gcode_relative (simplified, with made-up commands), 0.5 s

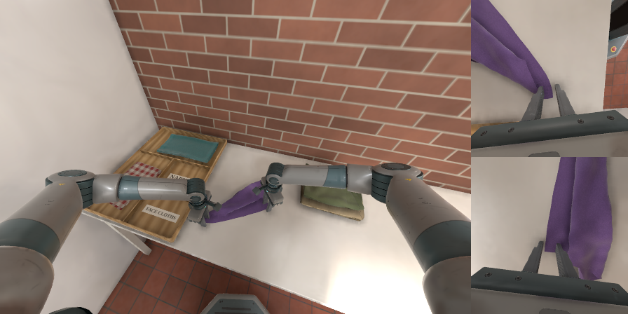R 566 -140 813, 2 1 -100, 94 35 2, 33. L 481 156 813, 2 -1 -100, -98 22 -2, 30. Base. Head 2 45. Camera 135 3 1586, 70 2 -71, 3 -100 0

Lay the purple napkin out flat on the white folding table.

T1 G91 G1 X0.2 Y0.5 Z-0.8 A0.2 B0.2 C0.0 S27.9
T2 G91 G1 X0.2 Y-0.7 Z-0.9 A-0.1 B-0.1 C-0.1 S26.1
